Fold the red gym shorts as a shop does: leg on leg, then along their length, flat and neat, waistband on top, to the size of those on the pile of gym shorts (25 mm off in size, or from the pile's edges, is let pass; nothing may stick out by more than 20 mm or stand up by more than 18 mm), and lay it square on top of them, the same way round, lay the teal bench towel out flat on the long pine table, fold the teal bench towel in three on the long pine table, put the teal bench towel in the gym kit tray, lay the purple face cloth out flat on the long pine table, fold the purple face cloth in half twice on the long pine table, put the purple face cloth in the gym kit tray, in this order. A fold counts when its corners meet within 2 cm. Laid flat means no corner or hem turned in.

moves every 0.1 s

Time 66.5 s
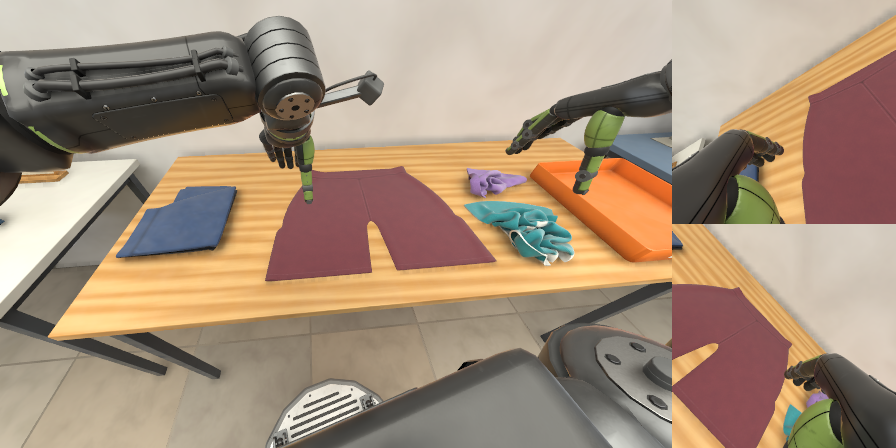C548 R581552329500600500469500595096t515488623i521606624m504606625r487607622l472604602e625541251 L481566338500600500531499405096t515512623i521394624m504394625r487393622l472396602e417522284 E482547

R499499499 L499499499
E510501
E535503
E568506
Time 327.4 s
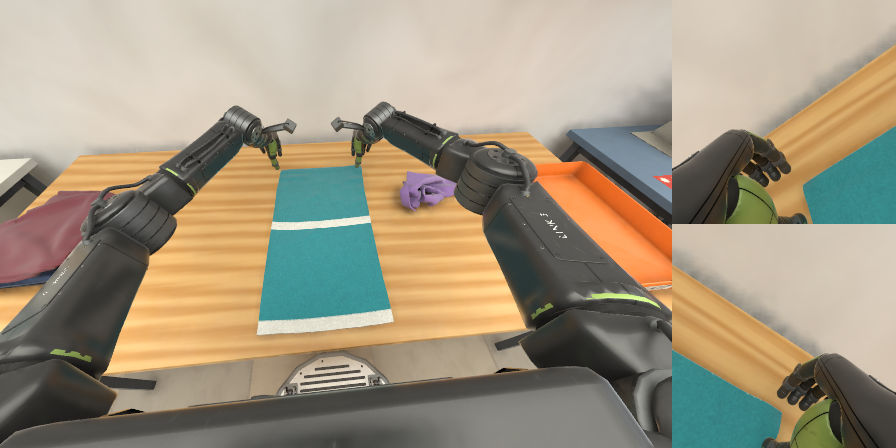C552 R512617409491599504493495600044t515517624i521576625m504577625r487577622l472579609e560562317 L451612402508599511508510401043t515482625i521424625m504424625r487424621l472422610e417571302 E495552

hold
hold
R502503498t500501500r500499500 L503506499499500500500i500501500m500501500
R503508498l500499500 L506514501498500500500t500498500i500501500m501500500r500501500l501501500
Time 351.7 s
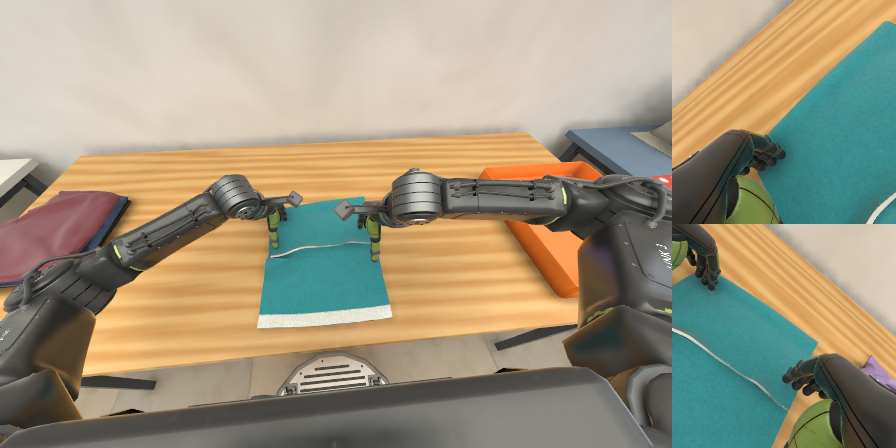C552 R515611323496599485483514598089t515495625i521599626m504599625r487599622l472598606e599562302 L459626341507599486500486401089t514505625i521401625m504401625r487401622l473403606e392587280 E495552

R500499499
hold
hold
L500500500
hold
Lm499500500
hold
hold
L500500499i499501500
L500502499
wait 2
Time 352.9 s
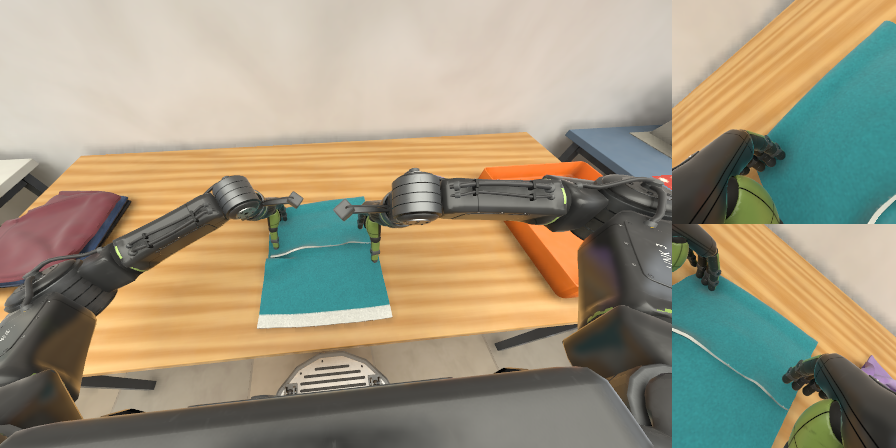C552 R515611323496599485483514598089t515495625i521599626m504599625r487599622l472598606e599562302 L459626341507599487500487401088t514505625i521402625m504402625r487401622l473403606e392587280 E495552

L500501499r501500500
Lm500499501
L500501501
L500501502
L500501503i500499500m501498500
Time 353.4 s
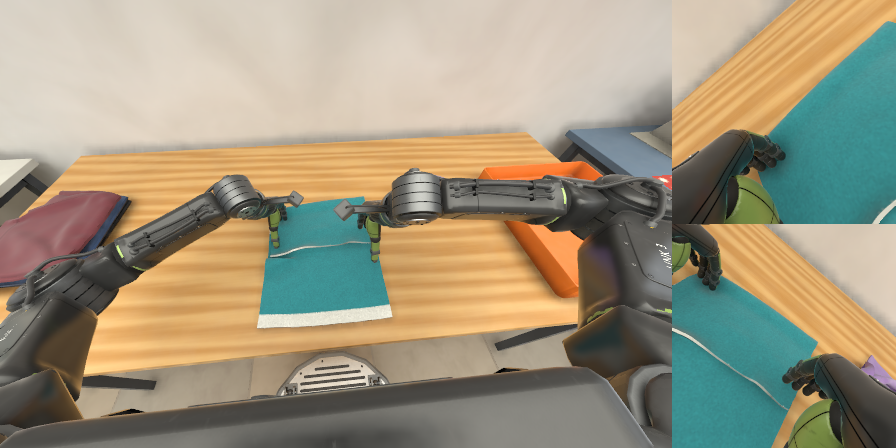C552 R515611323496599485483514598089t515495625i521599626m504599625r487599622l472598606e599562302 L459626342507599487500487401088t514505625i520403625m504403626r488401622l473403606e392587281 E495552

L501501504i501499500m501497500
L501501505
L501501506i501499500m500497500
L501501506
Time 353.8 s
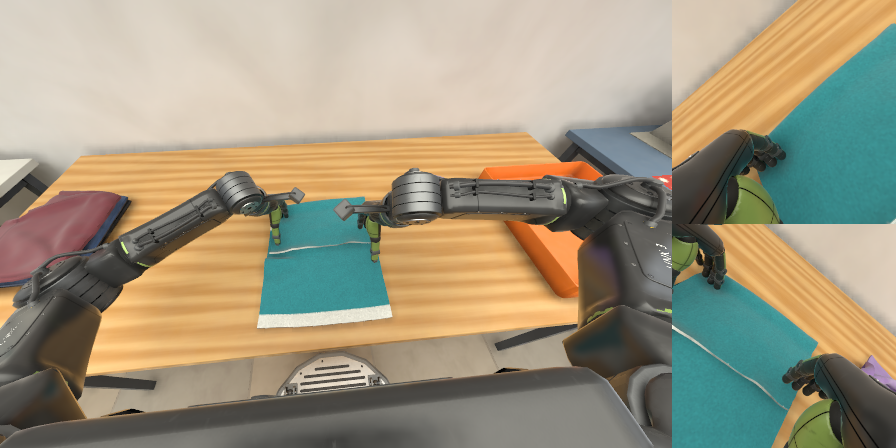C552 R515611323496599485483514598089t515495625i521599626m504599625r487599622l472598606e599562302 L460626344507599487500487401088t514505625i521402626m504402625r488401622l473402606e394587282 E495552

L501501507i500498500m500496500
L501501508r499500500
L501501509
L501501509m499497500
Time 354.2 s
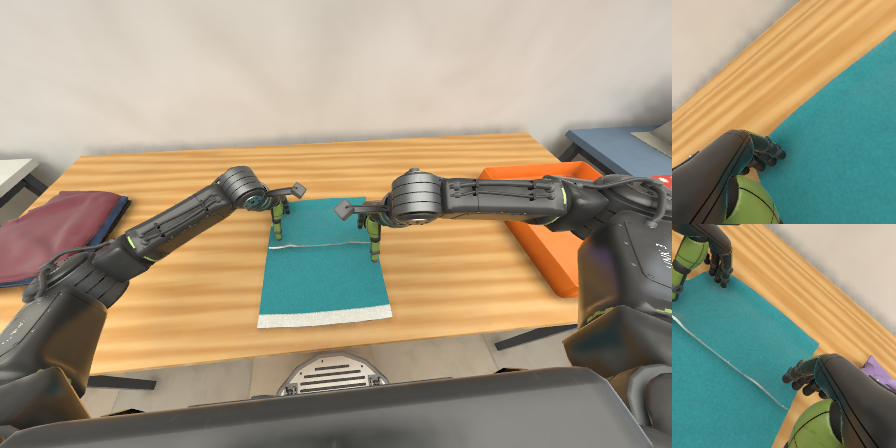C552 R515611323496599485483514598089t515495625i521599626m504599625r487599622l472598606e599562302 L460626348507599487500487401089t514505625i521401626m504402625r487401622l473402606e395587284 E495552

L502501509
L501501506
hold
Lm500497500
Li499499499
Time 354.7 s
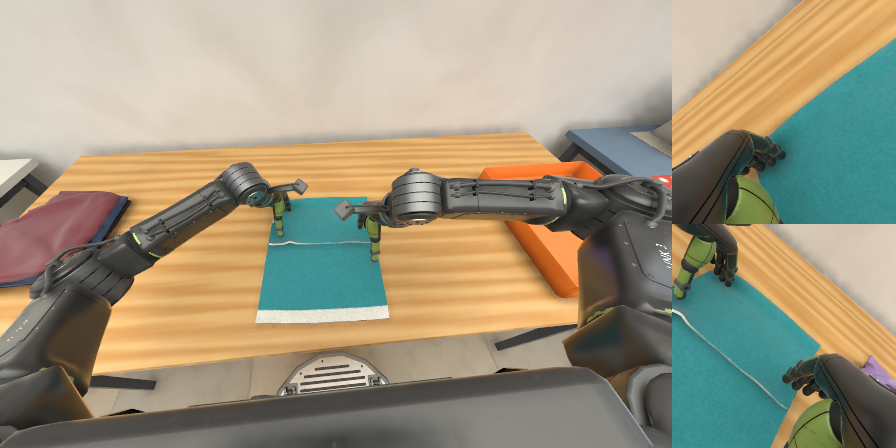C552 R515611323496599485483514598089t515495625i521599626m504599625r487599622l472598606e599562302 L461626350507599487500487401089t514505625i521401626m504401625r487401622l473402606e397587285 E495552

Rr500499500l500501500 Lm500499500r500503500l500501501
R500500499t500504501i500498500m500499500 L499495498500500500500t501495501i500501500m500501500r500505500l500503501
R501500498t500503500m500498500r500498500l500499500 L499489497t501498500i500502500m500502500r500502500l499500500
R501501498501501500500t500505501i500498501 L499484496501500500500t500495501i500504501r500504500l500502501
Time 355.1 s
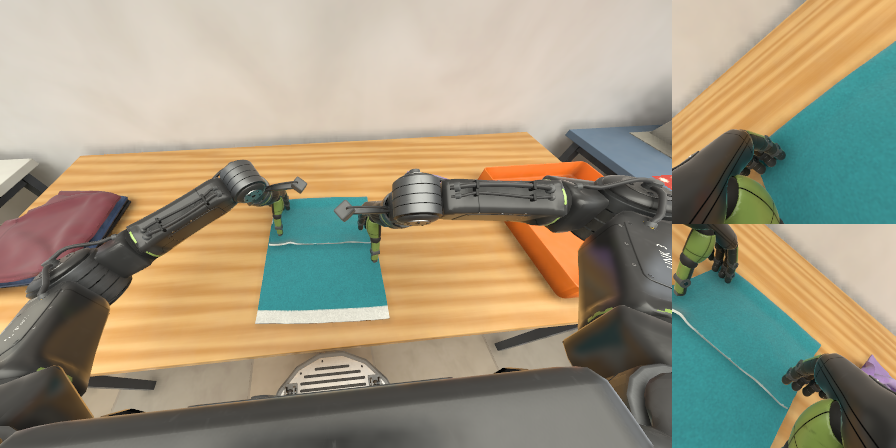C552 R515611323496599485483514598085t515498625i521597626m504597625r487598622l472597606e599563302 L461623350507599487500487401085t515502625i521403625m504402625r487404622l472404606e397586285 E495552

R501501498t500501499i500497500m500496500r500496500 L499483495502500500500t500498499i500504500m500504500r500501500l499500500
R501501497502501500500t500501499r500497500l500498501 L499487493502500500500t500495500m500502500r500504500l500503501e494494499
R502502497503502501500i500498499m500495500r500495500l500495502 L499492492503500499500t500487501i500507501m500504500l500503501e494496497
R502502497503502501500t500503499i500498499m500495500r500496500 L499496491503499499500t500497500i500504500m500505500r500503500
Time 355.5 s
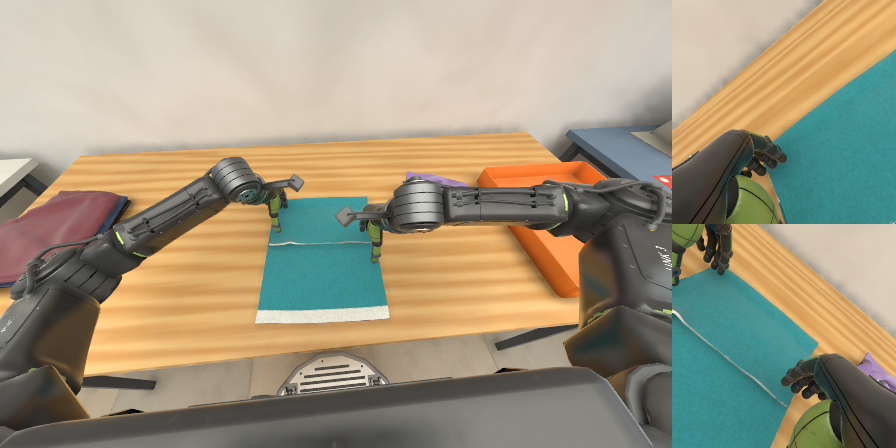C552 R516612322495599489485511598079t515499624i521594626m504593625r487593622l472594607e600563301 L460619347507599491501491400072t515494626i521409626m504406625r487408622l473410609e394584284 E495552

R501502498503502501500t500505500i500496500m500495500r500495500l500493503 L499497488502499500500t500496500m500502500r500503500l499500500
R501503498503503500500t500506500i500495500m500495500r500495500 L499498486502500500500t501489499i500506500m500504500r500503500
R502503497503503500500t500506500i500494500m500495500r500495500l500493501 L498498484503500500500t500495499i500503500m500505500r500505500l500503500
R502503496503502500500t500505500m500495500r500495500 L498498481503499500500t500500499i500503500r500505500l500503500
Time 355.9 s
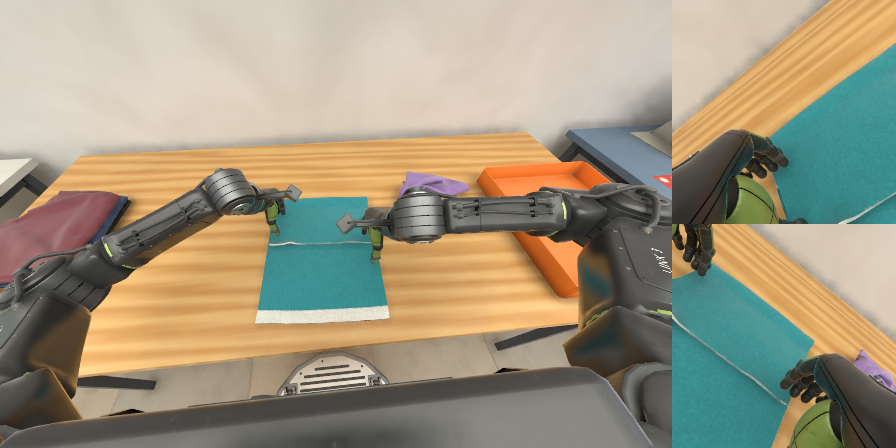C552 R516614322494600493489506599066t515506624i521588625m504587625r487587622l472586610e600565301 L460618341508600495501495400059t516487625i521414626m504412625r487412622l473414610e391585281 E495552

R502503497503502501500t500510500i500490500m500495500r500495500 L498498479503499500500t499498499i500508499m500510500r500505500l500507499
R502504497503502501500t500505500i500495500m500495500r500495500l500496500 L498498478503499499500t500494500i500501500m500501500l499499499
R502504497503503501500t500510500i500490500m500495500r500495500l500495500 L498499477t501483499i500505500m500503500r500503500l499499498
R502504498503503500500t500504500i500495500m500495500r500495500l500495500 L499499476502500500500t500496500i500505500m500505500r500505500l499501499
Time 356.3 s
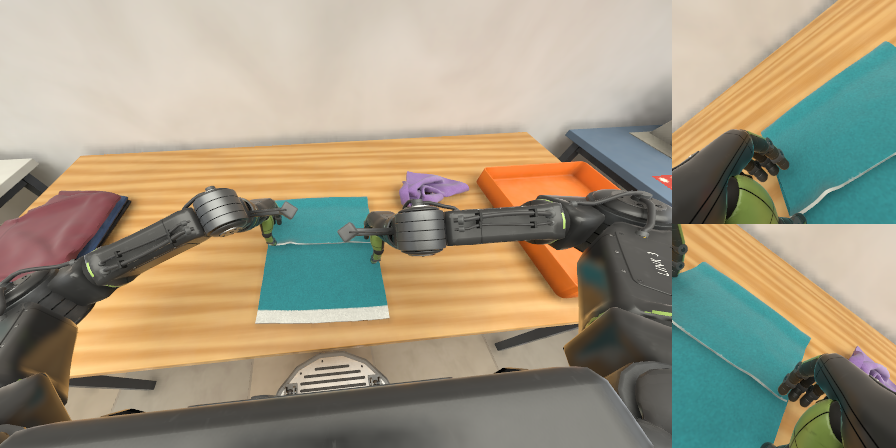C552 R517616321492600498493502600050t515515624i521579625m504581625r488581622l472581609e601567300 L459618332509600499503499400047t516479624i521418626m504416625r487417622l472416609e387586276 E495552

R501503498503502500500t500509500i500495500m500495500r500495500l500495500 L498499476503500500500t500498500i500511500m500512500r500511500l500509500
R501503497503501500500t500503500i500495500m500495500r500495500l500495500 L498499476503499500500t499501500i500501500m500502500r500506500l500505500
R501503497503502500500t500503500i500495500m500495500r500495500l500495500 L499499477t500489498i500503499m500500499r500504500l500503500
R502503498t500503500i500495500m500495500r500495500l500495500 L499499479501500500500t500498500i500505500m500505500r500504500l500504500e494498492
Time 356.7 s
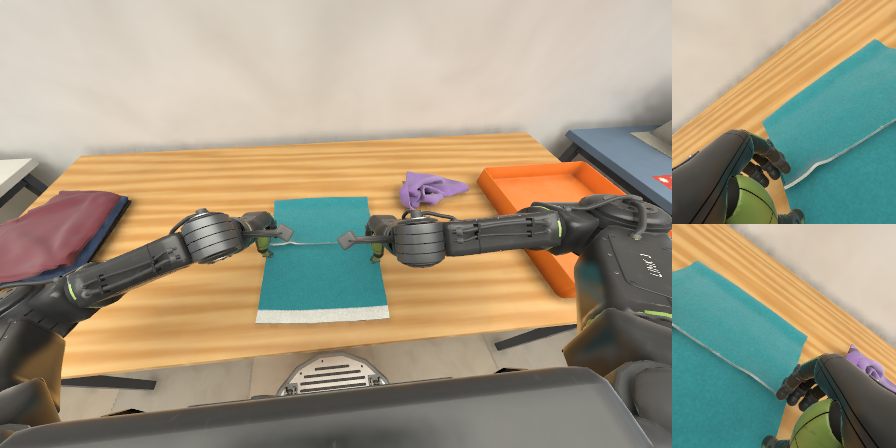C552 R518617321492600502495498600039t515520624i521572625m504575625r488575622l472575609e601569300 L458618323509600503504502400037t515475623i521424625m504421625r487425622l472423609e384587271 E495552

R501503498502501501500i500496500m500495500r500495500 L499500482501500500500t500498501i500505500m500505500r500505500e494498493
Rt500504500m500496500r500496500 L500499489501500500500t500502501i500504500r500505500l500505500
Ri500498500m500499500 Ll500502500
Rt500510498i500494499m500498499 L500499499t501488497i500508498m500504499
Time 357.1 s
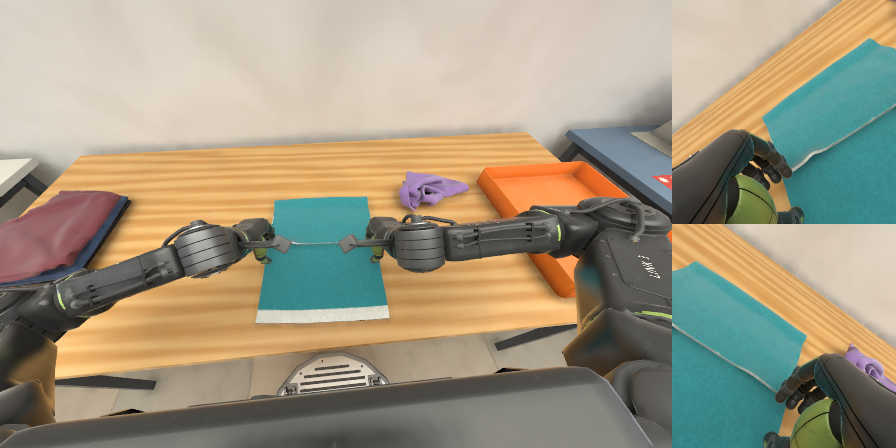C552 R518618321491600503496496600031t515524624i521569625m504571625r488570622l472572609e601570299 L458618319509600504504504400032t515475624i521429625m504427625r487430622l472428609e382587269 E495552

Rt500502500i500499500m500499500 Lt500501500i500501500m500504500
Rt500499500i500501500 Lt500496499i500502500m500502500 B499500500
Lt499506501i500497501m500501500 B491500500
B476500500
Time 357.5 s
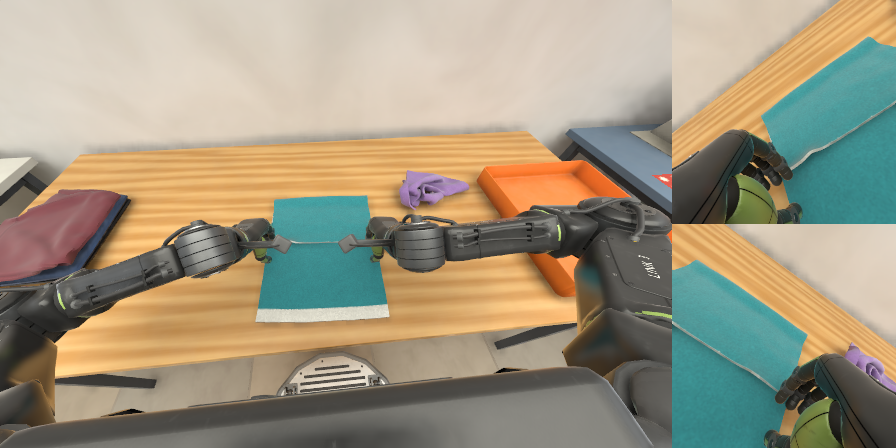C553 R518618320491600503496497600030t515525624i521569625m504570625r488570622l472572609e601570298 L458618318509600503504503400027t515473624i521432625m504430625r487430622l472428609e382586268 E495552

Lm500501500 B461501500
B451501500
B449501500
B456501500
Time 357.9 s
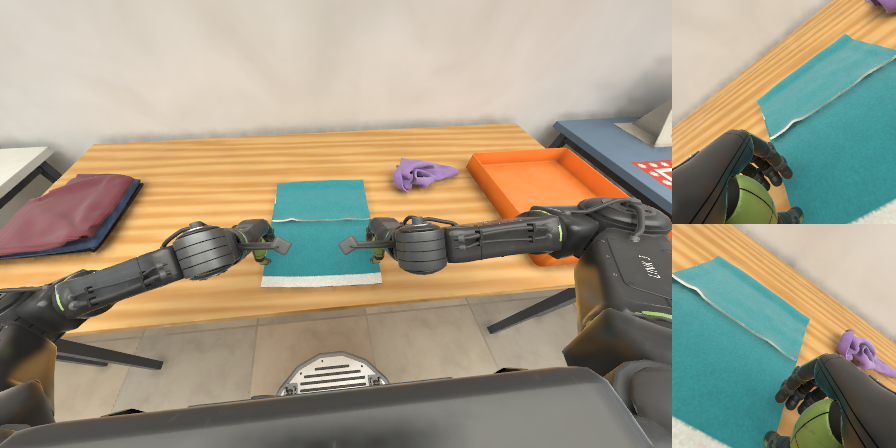C552 R518617320491599504496496600030t515524624i521569625m504569625r488570622l472572609e601570303 L458617319509600504504504400030t515475624i521431625m504431625r487430622l472428609e382587273 E495552

B469500500
R500502506 B486500500
hold
hold
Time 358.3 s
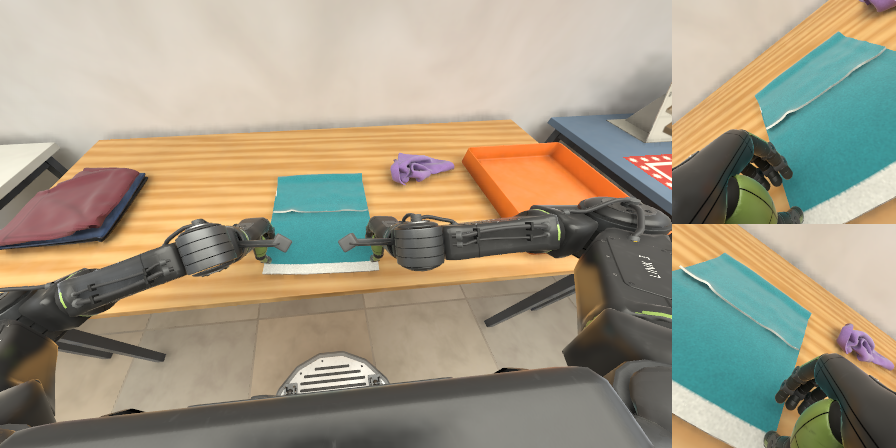C552 R518618321491600503496496600030t515524624i521569625m504569625r488570622l472572609e601570299 L458618320508600504504503400030t515475624i521431625m504431625r487430622l472428609e382587269 E495552

hold
hold
hold
hold
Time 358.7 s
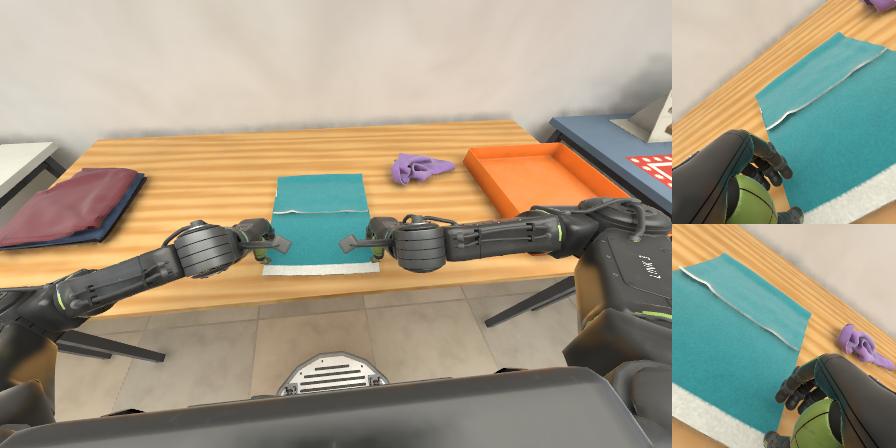C552 R518618320491600504496496600030t515524624i521569625m504569625r488570622l472572609e601570299 L458618319509600504504504400030t515475624i521431625m504431625r487430622l472428609e382587269 E495552

hold
hold
hold
R501503498 L499503496
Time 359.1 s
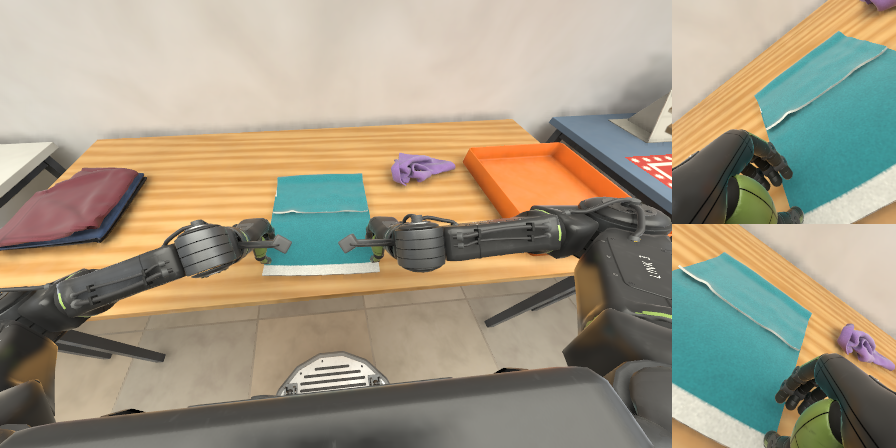C552 R518618321491600503496496600030t515524624i521569625m504569625r488570622l472572609e601570299 L458618319509600504504503400030t515475624i521431625m504431625r487430622l472428609e382587269 E495552

R502507497 L497507494
R502510497 L496511493
R502511498 L497512494
R501512499 L498512496
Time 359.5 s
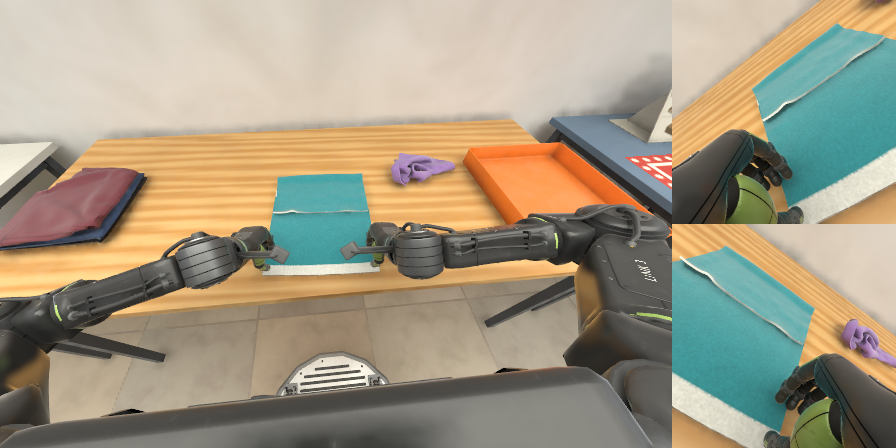C552 R519623320491600503496496600030t515524624i521569625m504569625r488570622l472572609e602572298 L457623317509600504503503400030t515475624i521431625m504431625r487430622l472428609e381588265 E495552

R501512499 L499512497
R500511499 L499511498
R500510499 L500510499
R500508499 L500508499
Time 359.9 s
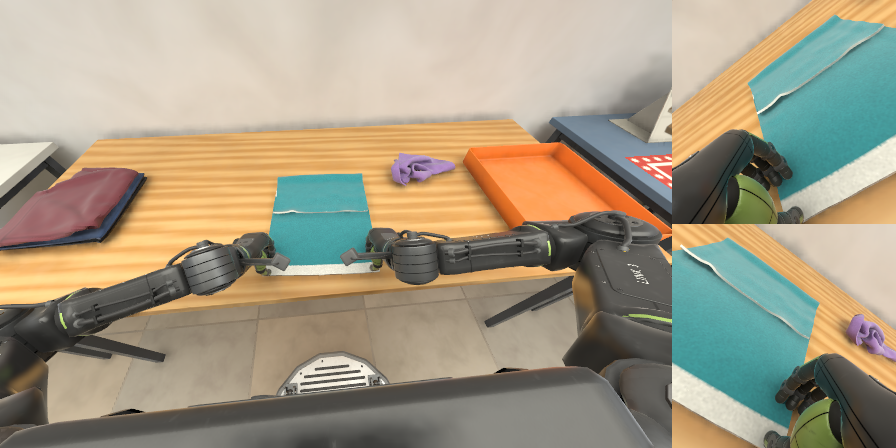C552 R519628320491600503496496600030t515524624i521569625m504569625r488570622l472572609e602575297 L456628316509600504504503400030t515475624i521431625m504431625r487430622l472428609e381589263 E495552

R501506499 L500505499
L500503499
hold
Lt501501501
Rt499500501
Rt500499500r500497500l500497500 Lr500503500l500503500
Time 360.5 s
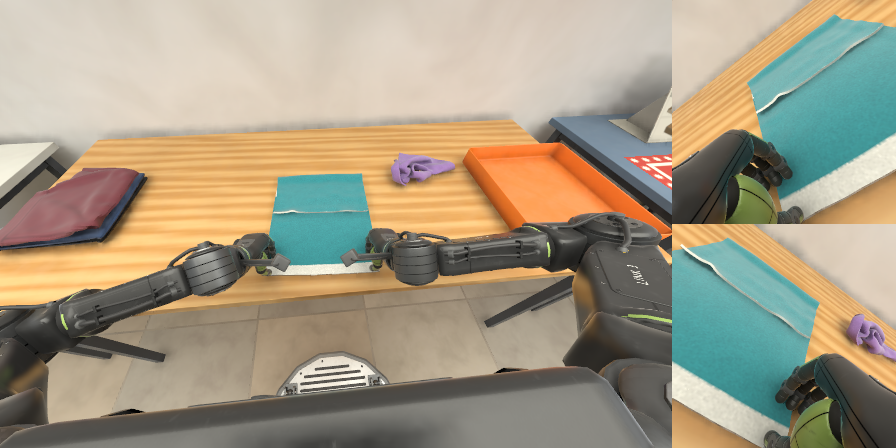C552 R519628320491599504496496600030t515524624i521569625m504570625r488570622l472572609e602576297 L456628317509600504504504400029t515475624i521431625m504431625r487430622l472428609e380590263 E495552

Rt500506499i500497499m500498499r500494500l500494500 Lt501495499i500503499m500501500r500506500l500506500
Rt501513497i500493499m500496499r500494500 Lt501489498i500507499m500503500
Rt501517496i500491498m500495499 Lt501486496i500508498m500504499
Rt501517495i500491498m500496499 Lt501486497i500507499m500504499r500502500l501502500
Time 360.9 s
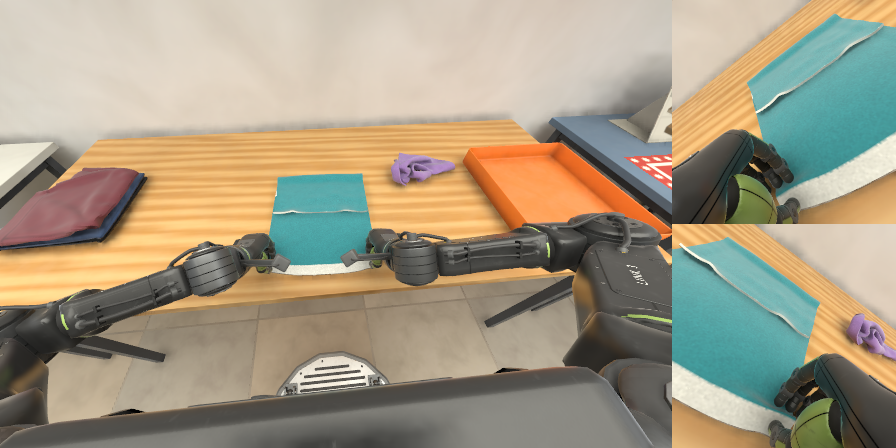C552 R519628320491599504496496600012t516537621i521563624m504565624r488564622l472566609e602576297 L456629317509600504504504400015t516465622i521437624m504434624r487436622l472434609e381590263 E495552

Rt501513496i500492498m500495500r500498500l501498500 Lt501490497i500506499m500504499r500502500l501503500
Rt500505499i500495499r500497500l501497500 Lt501495499i500504500r500502500
Rt500499501i500498500m500498501r500497500l500497500 Lt500500501i500502500r500503500l500503500
Ri500497500r500497500l500496500 Lm500502501r500503500l500503500
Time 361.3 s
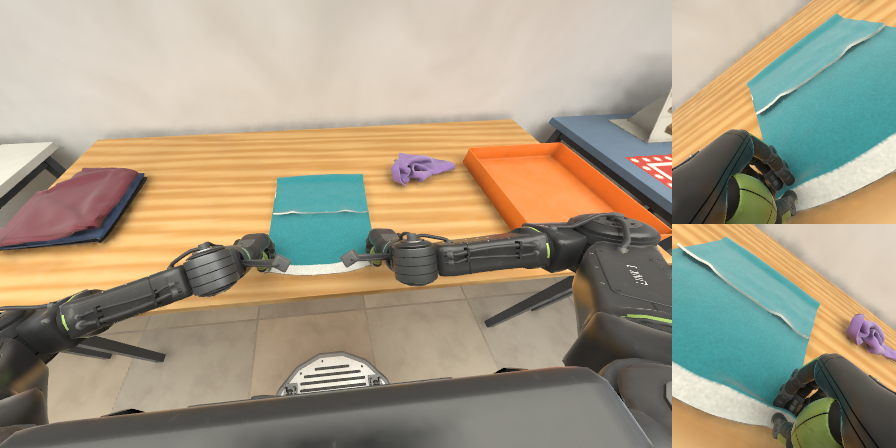C552 R519629320491599504496496600005t517542620i521560624m504562623r488561622l472563609e602576296 L456629317509600504504504400007t516460621i521440624m504436624r487439622l473437609e381590263 E495552

R500502498t499498501i500498500r500497500 Lt500503501r500503500
Rt500500501i500497500m500499501 Lt500499500i500503499m500503500l500502500
Rl500499500 L500502498t499500500i500503500r500502500l500502500
Rt500507498i499494498m500497500r500499500l500499500 Lt500495499i500505499m500503500
Ri499493498m500496500r500498500l500498500 Lt500493498i500505499m500503500
Rt500509497i499492498 Lt501490497i500507498m500504499r500501500l500501500
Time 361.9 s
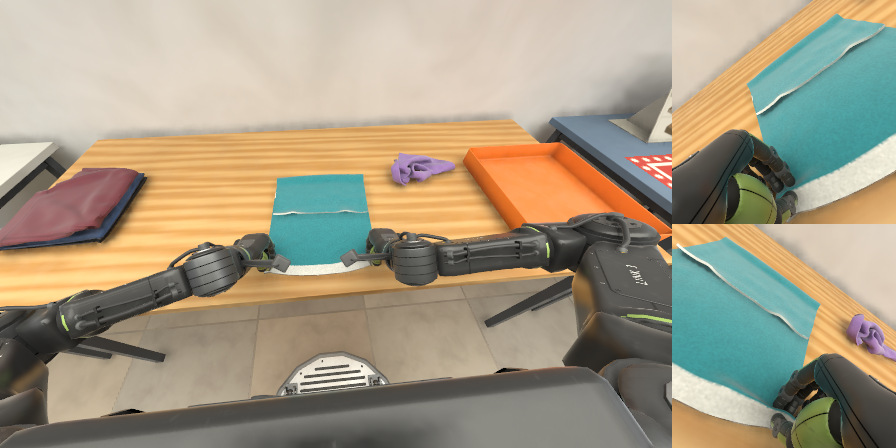C552 R519628320491599504496495600003t516542621i521559624m504560624r488558622l472560609e602576297 L456629317509600504504504400004t516459622i521441624m504439624r487442622l473440609e380590263 E495552

Rt501509496m500496499l500498500 Lt501489496i500508498m500505499r500502500l500501500
Rt501513495i500490497m500495499r500498500 Lt501486494i499510496m500506498l500502500
Rt501515494i500488496m500495499l500498500 Lt501485493i499511496r500502500
Rt502519492i500486495m500494499 Lt502482491i499513495m501506498
Rt502521490i499485494m500493498r500499500 Lt502480490i500515495m501506498l500501500
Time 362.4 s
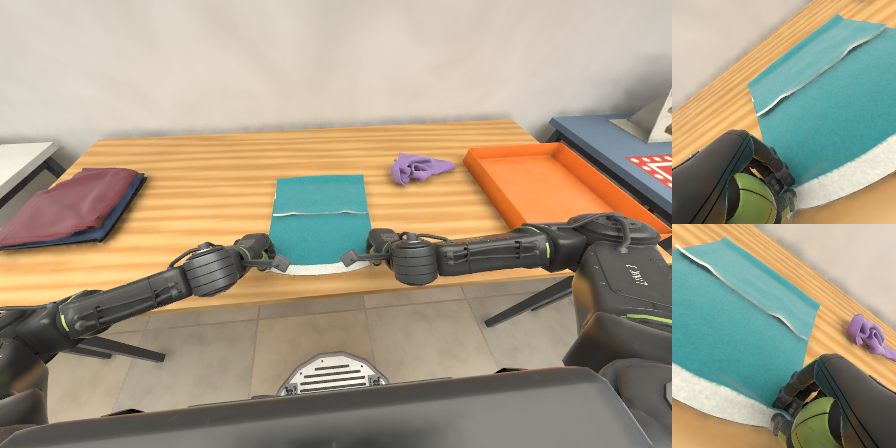C552 R519628320491599504496495600001t517543622i521558625m504558624r488555622l472557609e602576297 L456629317509600505504504400000t516457621i520442624m504442624r487444622l473442609e380590263 E495552

Rt502522489i499484493m500492497r500498500l500498500 Lt503479490r500501500
Rt502523488i499483493 Lt503478489i499516494m500507497l500501500
Lt502477489r500502500l500502500
Rt503523488m501492497 Lt502477488i498517493m500507497
Ri500482493
Lt503477488m500508497r500501500l500501500
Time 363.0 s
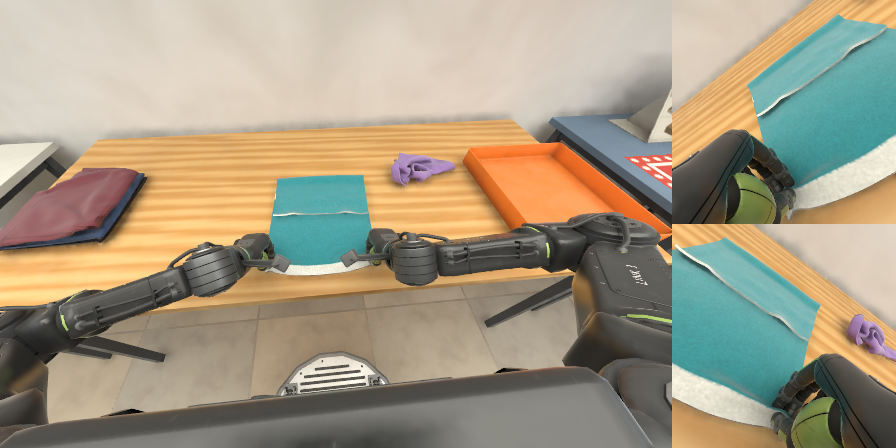C552 R519628320491599504496495600000t517543621i522558625m505557624r488553622l472555609e602576297 L456629317509599505504504400000t515456621i519442625m504443624r487447622l472445609e380590263 E495552

Rt502524488i499482493r500499500l500499500
Li501518493
Lr500501500l500501500
Ri498482493m500492498r500499500
Lt503476488
R501502499t502525487i498481492m500492497l500499500 L500502499i499518493
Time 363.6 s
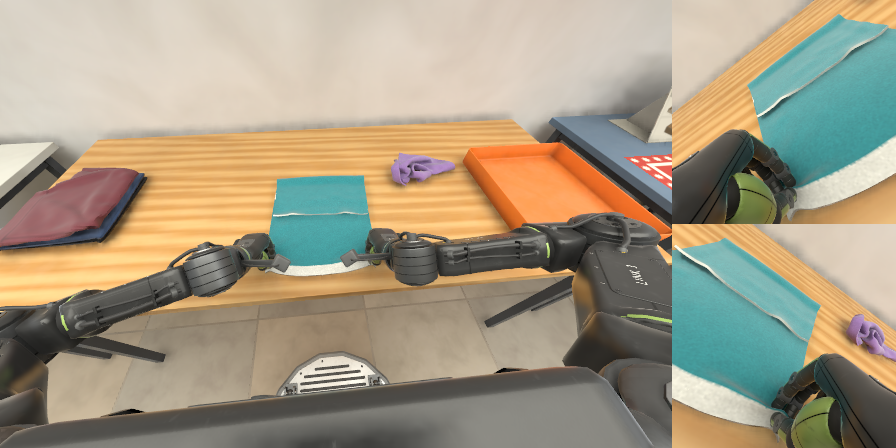C552 R519628320491599504496495600000t517543622i522558625m504555624r488552622l472554609e602576297 L456628317509599505504504400000t517456622i521442625m503445624r487448622l472446609e380590263 E495552

R501497500r500499500 L500497500
R500491502 L500491502m501507497r500501500
R500485505e499488505 L500485504500499500500t503476487i499519492l500501500
R500482506 L500482505m501506498
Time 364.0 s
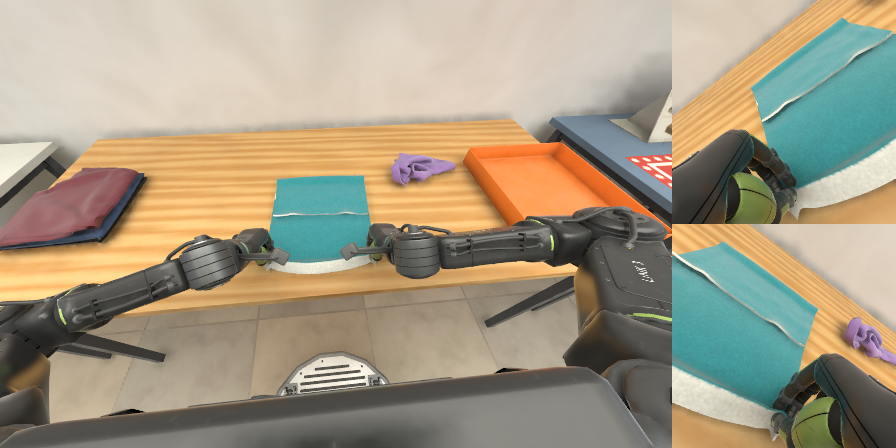C552 R519624322491600503496496600000t516543622i520558625m504555624r488551622l472553609e602573297 L456624318509600504505504400000t517455622i521442625m504446623r487449622l472446609e381589264 E495552

R500481506 L500481506t502476487
R500480507500499500500 L500481507
R500481509 L500481509t502475487m500506497r500501500
R499482511 L500482510500499500500
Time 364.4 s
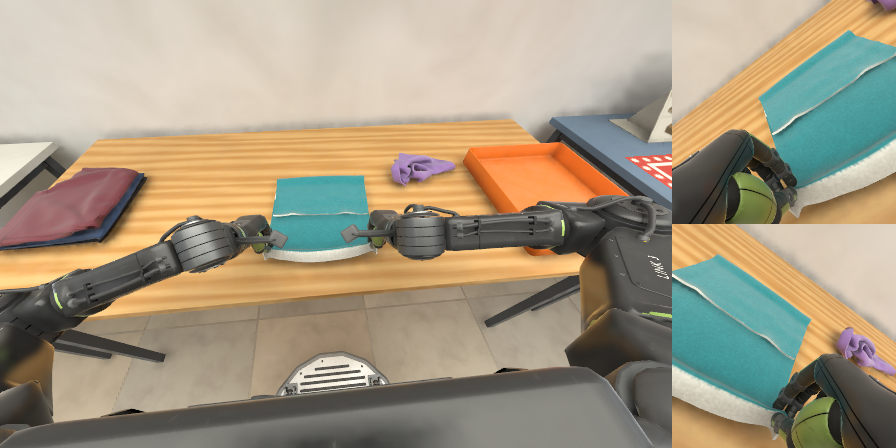C552 R519617325491600503495496600000t516543622i520558625m504555624r488551622l472553609e602568299 L456617322509600504505504400000t517455622i522442625m504447624r487449622l472447609e382586268 E495552

R499483512 L500483511i498520492l500501500e503491512
R499483513 L499484513
R500484515499500500500 L499484515499500500500
R500484518 L499484518m501506498r500501500
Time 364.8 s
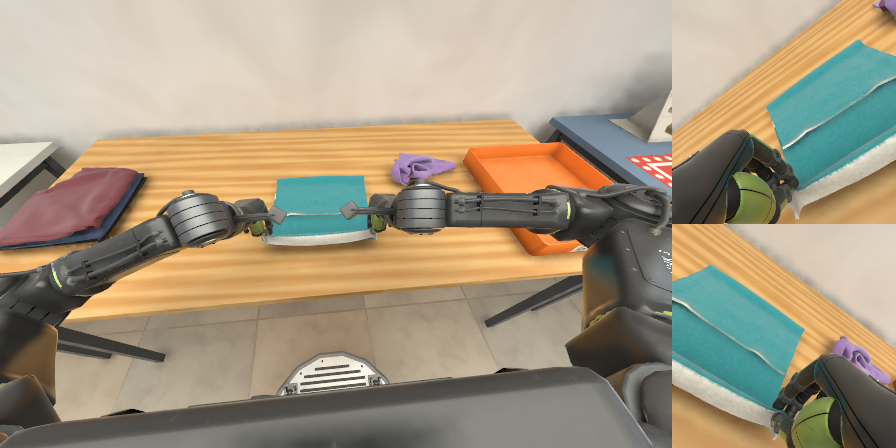C552 R518610332491600502495497600000t516543622i520558625m504555624r488551622l472553609e602565300 L456610328509600503505503400000t517449620i524445625m504448623r487450622l472448609e383583273 E495552

R499484521 L499484520l500501500
R499485522 L499485522
R499485524499500500500e496490505 L499485524499500500500
R499486526e494490506 L499486525
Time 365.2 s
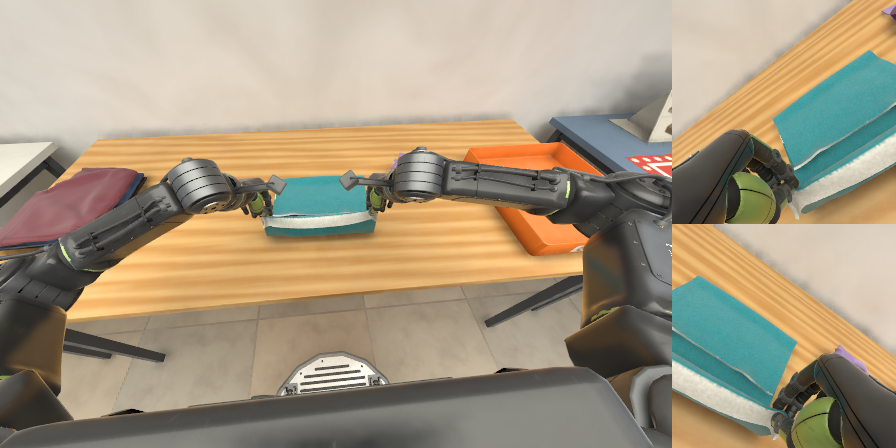C552 R518604342492600501495499600000t516543622i520558625m504555624r488551622l472553609e600561302 L455604338508600502505501400000t517450620i524445625m504448624r487451622l472449609e386580278 E495552

R499488527e496492505 L499488526
R500490526 L499490526500500500500
R500492526500500501500i500481492 L499492526499500500500
R499495526499500501500 L499495525
